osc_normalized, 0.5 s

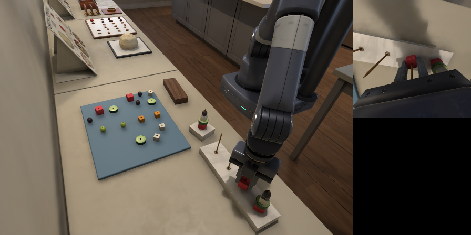R 372 344 57, 0 0 -100, -48 88 0, 26. Base. Camera 714 554 590, -35 -66 -66, -90 43 5

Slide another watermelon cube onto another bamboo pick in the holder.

[0.004, -0.001, -0.023, 0.000, 0.000, 0.000, 0.58, 0.000, 0.000, 0.000]
